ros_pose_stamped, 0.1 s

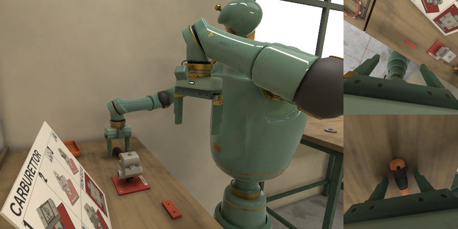R 515 -251 19, 0 0 -100, -95 -32 0, 70. L 340 243 282, 0 0 -100, 50 -87 0, 110. Base. Camera 554 780 444, -26 -94 -23, -96 26 3
right_pose: {position: {x: 0.5147, y: -0.2508, z: 0.0194}, orientation: {x: -0.812, y: 0.583, z: 0.000, w: 0.001}}
right_gripper: {position: 0.0696}
left_pose: {position: {x: 0.3399, y: 0.2435, z: 0.2823}, orientation: {x: -0.966, y: -0.258, z: -0.001, w: 0.001}}
left_gripper: {position: 0.1098}
base: {forward: 0.0000, left: 0.0000, turn_left: 0.000}

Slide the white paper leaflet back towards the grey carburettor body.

right_pose: {position: {x: 0.5142, y: -0.2504, z: 0.0379}, orientation: {x: -0.812, y: 0.583, z: 0.000, w: 0.001}}
left_pose: {position: {x: 0.3396, y: 0.2436, z: 0.2825}, orientation: {x: -0.966, y: -0.258, z: -0.001, w: 0.001}}
